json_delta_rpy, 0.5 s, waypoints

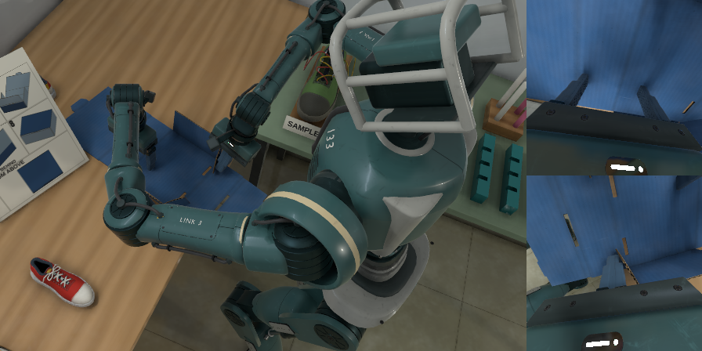R 360 29 836, 16 22 -96, 98 4 17, 0. L 546 137 815, 0 0 -100, -100 -5 0, 88. Base. Camera -32 585 1838, 25 -50 -83, -78 -61 13

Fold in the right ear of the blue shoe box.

{"right": {"position": {"x": 13.5, "y": 7.1, "z": -1.1}, "rotation": {"roll": -3.2, "pitch": -2.7, "yaw": -0.4}}, "left": {"position": {"x": 0.0, "y": 0.9, "z": -14.0}, "rotation": {"roll": 0.1, "pitch": -0.1, "yaw": 0.0}}, "base": {"forward": 0.1, "left": 0.0, "turn_left": 0.0}}
